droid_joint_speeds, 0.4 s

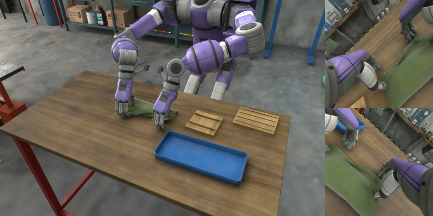R joints 98 24 -67 77 -128 75 -147, 632 -64 862, -15 -4 -99, 95 27 -16, 46, tips 15 16 124, 21 77 125, 4 77 125, -13 78 121. L joints 125 30 -111 85 71 -56 60, 617 104 862, -16 2 -99, -98 7 16, 46, tips 15 -16 124, 21 -77 125, 4 -77 125, -13 -77 122. Torso joints 380. Base. Camera 1262 553 1510, -65 -46 -60, -55 84 -4

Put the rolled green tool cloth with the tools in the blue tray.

[0.01, -0.02, 0.00, -0.08, -0.11, -0.20, -0.02, 0.52, 0.000, 0.000, 0.000, 0.000, 0.000, 0.000, 0.000, 0.000, 0.000, 0.000, 0.000, 0.000, -0.03, 0.01, 0.01, -0.03, -0.24, 0.13, 0.10, 0.52, 0.000, 0.000, 0.000, 0.000, 0.000, 0.000, 0.000, 0.000, 0.000, 0.000, 0.000, 0.000, 0.000, 0.000, 0.000, 0.000]
